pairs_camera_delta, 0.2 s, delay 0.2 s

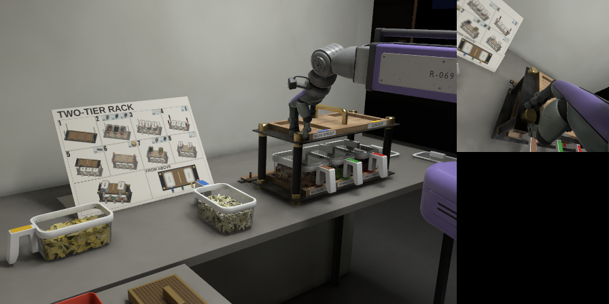R 190 -51 1189, 0 96 28, -29 -26 92, 21, tips 5 30 120, 28 63 123, 7 69 123, -8 28 66, -17 30 56. Base. Camera 1274, 0 -96 -27

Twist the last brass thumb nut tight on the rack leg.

position x=-9 y=-34 z=-15 rotation rx=+0.1 ry=-5.5 rz=-1.5 grip=+17 thumb thumb_x=+8 thumb_y=-9 thumb_z=+1 index index_x=-3 index_y=+12 index_z=+0 middle middle_x=-1 middle_y=+11 middle_z=+0 ring ring_x=+0 ring_y=+1 ring_z=+5 little little_x=+0 little_y=+1 little_z=+8 | base forward=+0 left=+0 turn_left=+0.0
